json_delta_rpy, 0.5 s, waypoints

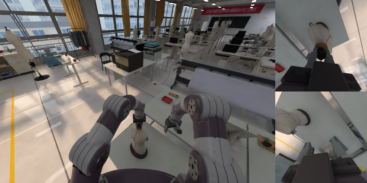R 405 -235 521, 0 0 -100, 22 -98 0, 68. L 457 1 492, 0 0 -100, -13 99 0, 28. Base. Camera 30 1 1176, 79 2 -61, 3 -100 0

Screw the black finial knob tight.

{"right": {"position": {"x": -0.2, "y": -0.3, "z": 0.0}}, "left": {"position": {"x": 0.0, "y": -0.1, "z": 0.2}, "rotation": {"roll": 0.0, "pitch": 0.1, "yaw": -2.2}, "grip": 0.46}, "base": {"forward": -0.3, "left": -0.1, "turn_left": 0.1}}
